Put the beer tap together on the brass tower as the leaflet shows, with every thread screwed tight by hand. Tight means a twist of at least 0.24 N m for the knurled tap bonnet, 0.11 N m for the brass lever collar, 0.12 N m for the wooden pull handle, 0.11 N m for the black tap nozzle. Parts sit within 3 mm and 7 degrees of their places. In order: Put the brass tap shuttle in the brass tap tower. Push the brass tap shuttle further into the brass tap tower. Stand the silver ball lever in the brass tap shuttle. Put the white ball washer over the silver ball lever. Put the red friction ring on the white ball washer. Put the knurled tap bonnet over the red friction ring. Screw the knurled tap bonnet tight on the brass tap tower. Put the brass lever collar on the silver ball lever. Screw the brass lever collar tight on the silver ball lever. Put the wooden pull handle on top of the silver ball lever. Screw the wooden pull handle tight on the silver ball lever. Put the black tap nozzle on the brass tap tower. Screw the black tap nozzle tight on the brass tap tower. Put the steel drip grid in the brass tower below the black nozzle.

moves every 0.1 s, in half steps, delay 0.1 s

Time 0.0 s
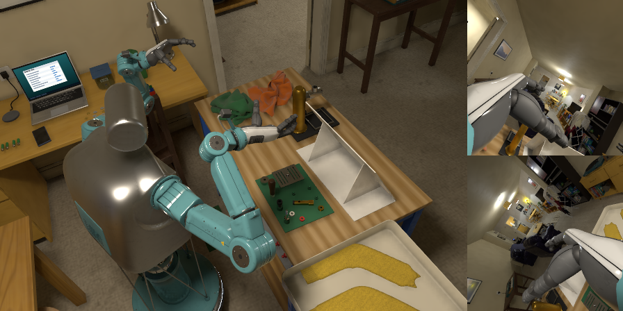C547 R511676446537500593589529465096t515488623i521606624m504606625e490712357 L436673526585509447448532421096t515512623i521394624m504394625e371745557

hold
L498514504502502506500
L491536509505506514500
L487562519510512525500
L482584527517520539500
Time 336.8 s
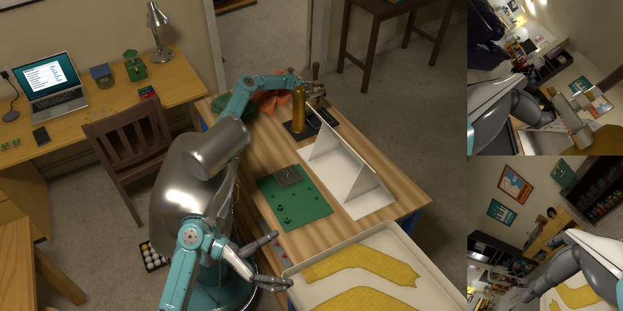C547 R507706347598500520520529406096t515488623i521606624m504606625e430746314 L566767570503483402400499497007t516470624i517441625m506456572e483757580

L496500504502478500500m500500497e443510510
L494500500500460500500t501480493m500500497
L490498499500440500500m500500497
L488498499500432500500e376520495
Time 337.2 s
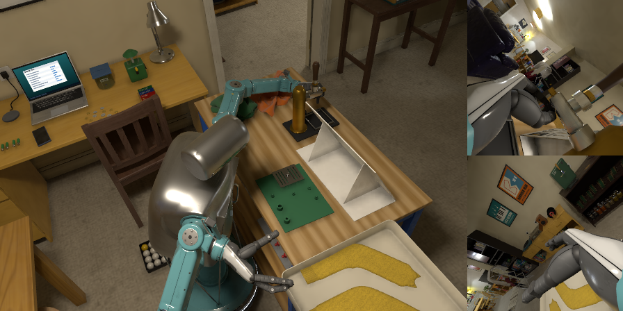C547 R507706347598500520519529406096t515488623i521606624m504606625e430746314 L565767571522484404402500478007t516470624i516441624m506456569e468762582

L488498497500434500500m500500497e397524487
Re504504502 L490498497500436500500e417548478
L490500497500442500500e440592464
Re504502500 L492502495500452502500t503480494m500500497
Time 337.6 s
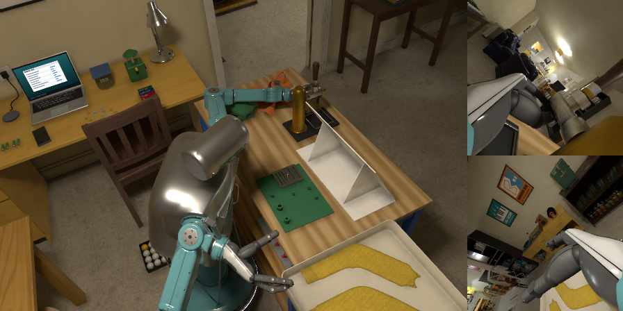C547 R507706347598500520519529406096t515488623i521606624m504606625e430746314 L565767571564484425424501435006t514470624i516441624m506455565e446768579

L494502494500466500500
L498500496500484500500
hold
L500500500500500500500
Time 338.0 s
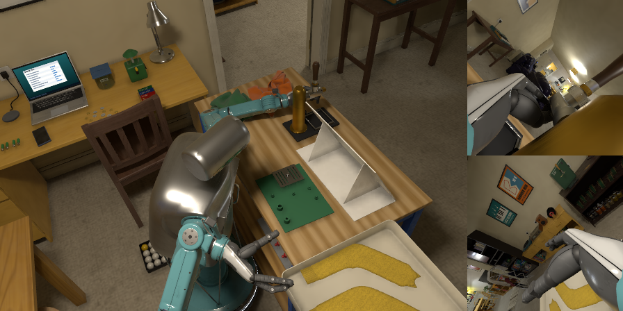C547 R507706347598500520519529406096t515488623i521606624m504606625e430746314 L564767571581485444443500418006t515468624i516440625m506455563e441790570

hold
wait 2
Lt502486496i503515495
Lt501494498i501506498
L502502502500504500500t500501500i500499500
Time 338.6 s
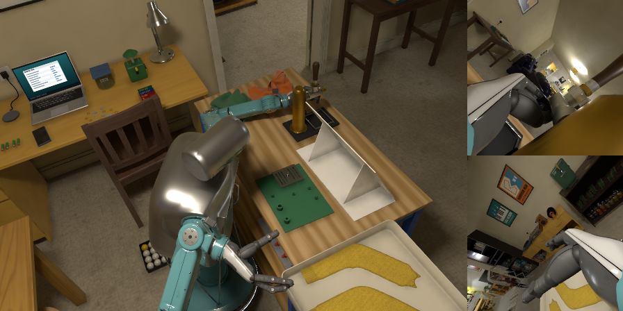C547 R507706347598500520519529406096t515488623i521606624m504606625e430746314 L564767571581485444443500418006t515469624i516440625m506456562e441790570

L502502502500510500500t500501500
L502504504500518500500t500501500i500498500
L504506504500522500500t500502500i500498500e505412536
L506506502500524500500t500505500i500495500m500500501
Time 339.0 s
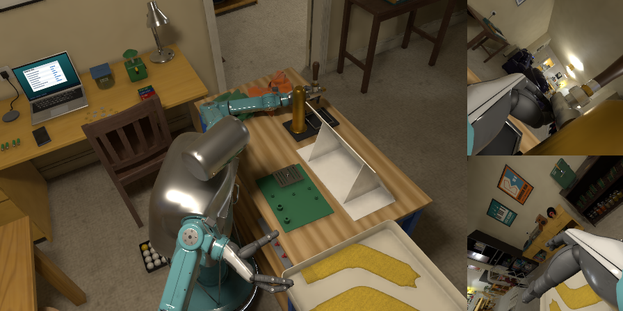C547 R507706347598500520519529406096t515488623i521606624m504606625e430746314 L564768571576485436436500424010t515471624i516437625m506456562e441782574

L504504502500522500500t500508500i500493500m500501505
L502502500500514500500i500493500m500502507
Lt500503500m500502508
Lm500500506
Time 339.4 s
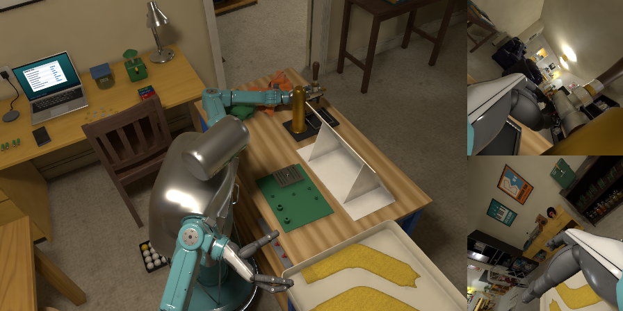C547 R507706347598500520519529406096t515488623i521606624m504606625e430746314 L565768571567485427426500432019t515478624i516430625m506457568e445767579

Lm500499505
hold
R500498500 L500502500
R498490500e494490502
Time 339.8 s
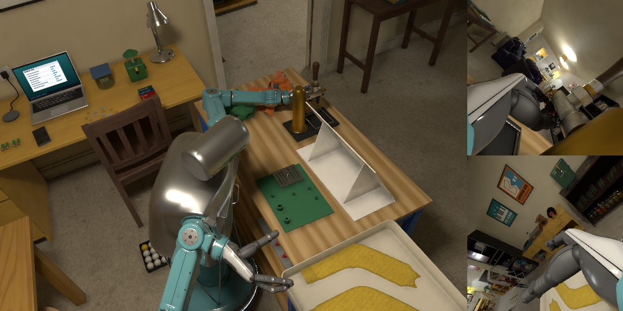C547 R507706347598500520519529406096t515488623i521606624m504606625e430746314 L565768571567485427426500432020t515478624i516429625m506457574e445767579

R496482500e492482501 L502502502e504488502
R496474502e488472503 Le506484504
R498468502e484464503 L500502500e504484502
R500466500500500500500e478458504 Le504484502
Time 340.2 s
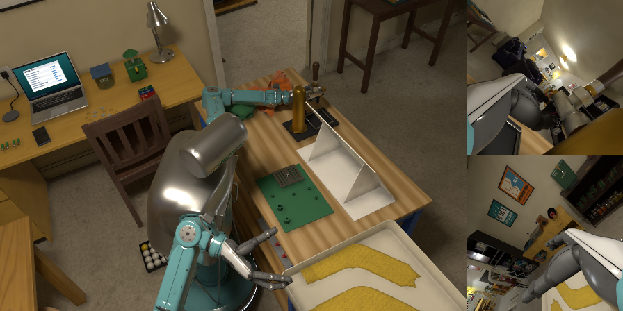C547 R507702347598500520519529406096t515488623i521606624m504606625e428742315 L565769571567485427426500432020t515478624i516429625m506457574e445765579

R498462500e478456504 Le504482502
R500462500e477452506 Le504482502
R504466500e475452506 Le504482500
R502466500e482456503 Le506480500
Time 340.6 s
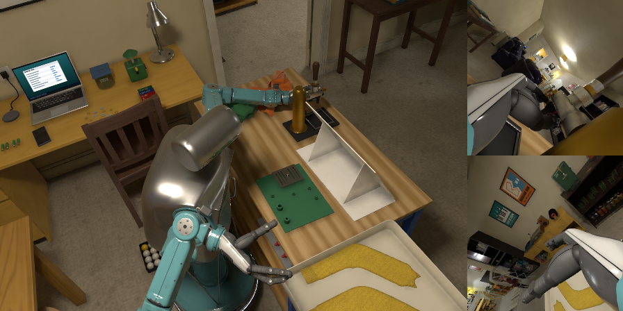C547 R507693347598500520520529406096t515488623i521606624m504606625e423732316 L565769571567484427426500432020t515478624i516429625m506457574e446762580

R500470500e488464501 L498498500e506480500
R502482500e490472503 Le504484500
R504492498e490484503
Re494494502
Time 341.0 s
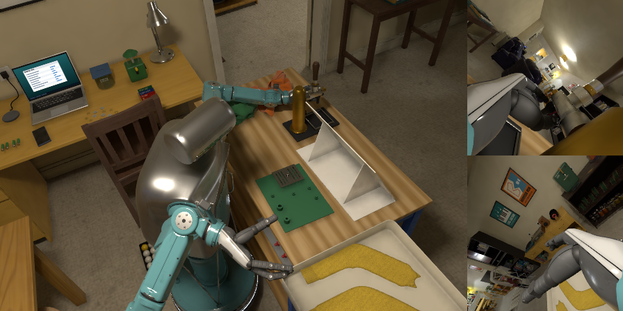C547 R507688347598500520519529406096t515488623i521606624m504606625e420724316 L565768571567485427426500432020t515478624i516429625m506457574e447758580

R500498500
R500498500
L500498500
hold
hold
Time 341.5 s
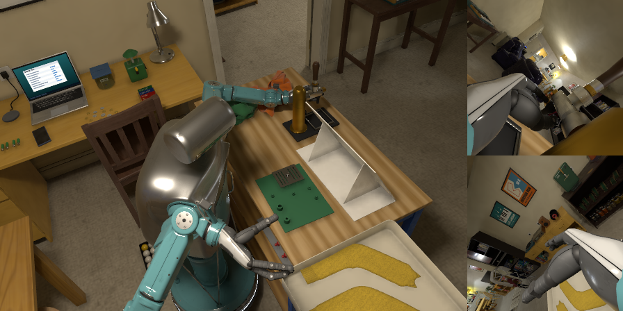C547 R507688347598500520520529406096t515488623i521606624m504606625e419723317 L565768571567485427426500432020t515478624i516429625m506457574e447758580

Le496512496
Le495524492
Le493528489
Le495526490
